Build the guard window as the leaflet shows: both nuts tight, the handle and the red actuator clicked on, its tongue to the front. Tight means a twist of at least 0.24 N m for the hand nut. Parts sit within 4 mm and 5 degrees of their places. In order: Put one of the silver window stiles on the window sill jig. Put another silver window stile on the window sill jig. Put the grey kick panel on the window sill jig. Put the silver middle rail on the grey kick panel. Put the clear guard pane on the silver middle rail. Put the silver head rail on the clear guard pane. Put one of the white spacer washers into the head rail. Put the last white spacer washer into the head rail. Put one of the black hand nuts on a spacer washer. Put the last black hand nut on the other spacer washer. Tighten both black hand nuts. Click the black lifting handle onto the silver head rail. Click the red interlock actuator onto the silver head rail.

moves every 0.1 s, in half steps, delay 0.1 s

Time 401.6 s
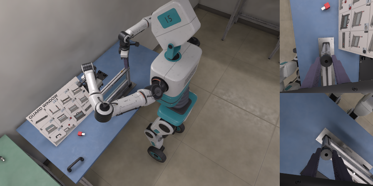C556 R474779503500600500474500403033e529713555 L425779436500600500423500564032e454714367

R500502500500604500500 L500500500500606500500
R500500500500606500500e503480494 L500500500500606500500
R500500500500600500500 L500500500500602500500
R500500500500574500500 L500500500500576500500e500496503
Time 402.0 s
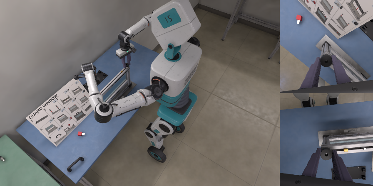C556 R474779503500600500409500459033e530709554 L425779436500600500503500600032e454716367

R500500500500548500500 L500500500500548500500
R500500500500538500500 L499500501500538500500
R500500500500536500500 L500500500500536500500
R500500500500534500500 L500500500500534500500
